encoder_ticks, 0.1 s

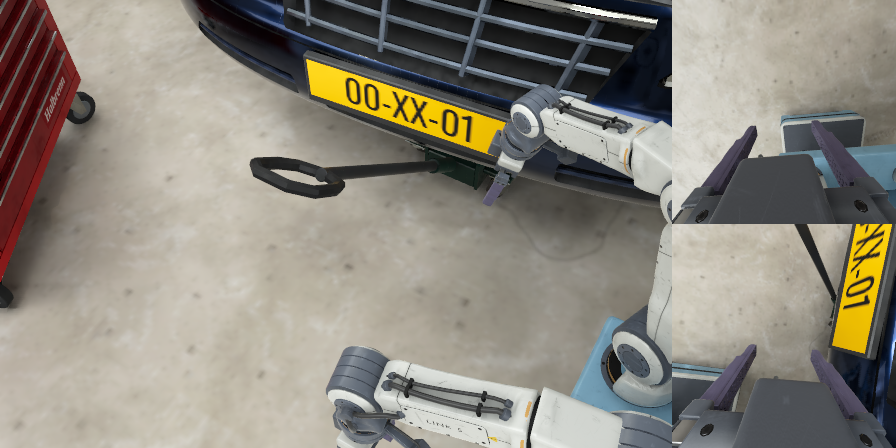R joints 22 -2 110 -4 53 -30, 634 -345 720, 27 -17 -95, 13 -97 21, 80. L joints 10 -8 110 0 78 -10, 558 232 744, 0 0 -100, 0 -100 0, 80. Torso joints 280. Camera 328 534 1755, 38 -49 -78, -84 -54 -8
2303,2027,3303,2005,2657,1708,80,2157,1956,3296,2048,2941,1939,80,280

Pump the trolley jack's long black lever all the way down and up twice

2275,2066,3346,1978,2452,1693,80,2157,1957,3296,2048,2940,1939,80,280
